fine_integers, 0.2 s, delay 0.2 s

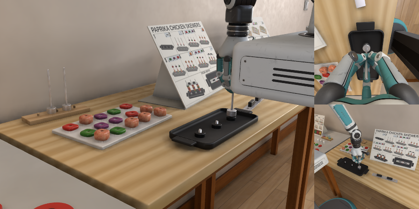R 361 -198 102, 0 0 -100, -55 83 0, 0, tips 0 -8 145, 7 -2 144, 4 6 144, -5 7 145, -8 -3 145. Base. Camera -70 669 334, 61 -74 -29, -77 -64 0
36109,-19820,10221,-9037,30071,4,0,0,-755,14463,678,-197,14441,397,644,14385,-511,687,14479,-792,-306,14451,0,0,0

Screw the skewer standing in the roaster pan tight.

36051,-19817,10244,3848,31172,-9,1861,0,1155,13055,-1928,606,12239,-1207,-1555,12283,1095,-1803,12081,1907,709,12149,-5,-2,-1
